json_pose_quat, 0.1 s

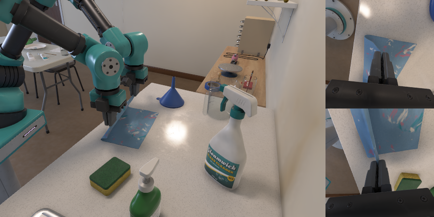R 593 -4 996, 0 1 -100, 100 -9 0, 2. L 613 209 997, 0 0 -100, 100 -10 0, 2. Camera 826 -530 1373, -11 86 -51, 99 16 5
{"right": {"position": [0.593, -0.004, 0.996], "rotation": [0.001, -0.740, -0.673, -0.003], "gripper": 0.002}, "left": {"position": [0.613, 0.209, 0.997], "rotation": [0.001, 0.740, 0.673, -0.001], "gripper": 0.002}}

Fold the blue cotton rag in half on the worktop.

{"right": {"gripper": 0.000}, "left": {"position": [0.612, 0.209, 0.997], "rotation": [0.000, 0.740, 0.673, -0.001], "gripper": 0.000}}
